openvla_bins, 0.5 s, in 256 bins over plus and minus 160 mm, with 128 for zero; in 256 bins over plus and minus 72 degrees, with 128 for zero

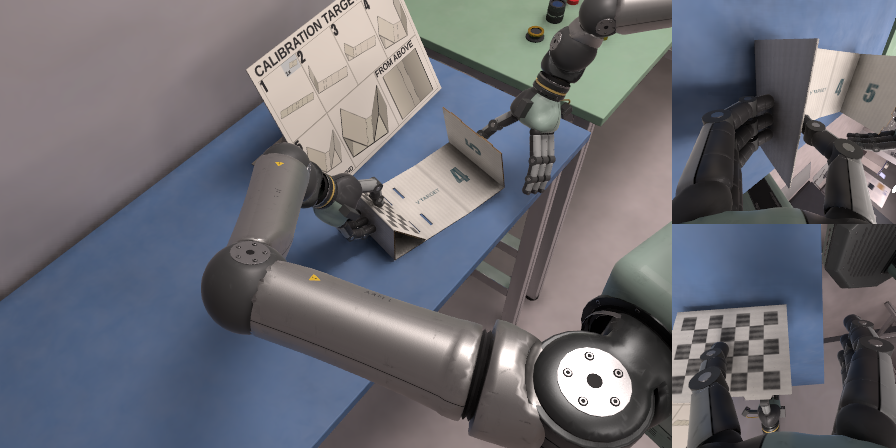R 318 -115 1277, -36 78 52, 58 62 -53, 126, tips 0 -76 144, 23 74 147, 0 74 147, -23 74 146. L 60 -23 1242, 54 20 82, 61 -76 -22, 25, tips 0 23 145, 23 -20 147, 0 -20 147, -23 -20 147. Base. Camera 1020, -6 -63 -78

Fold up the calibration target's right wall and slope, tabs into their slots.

112 127 105 134 128 134 255 128 128 128 128 128 128 128 128 128 128 128 128 128 128 128 128 128 128 21 128 127 127 128 128 128 128 128 128 128 128 128 128 128 128
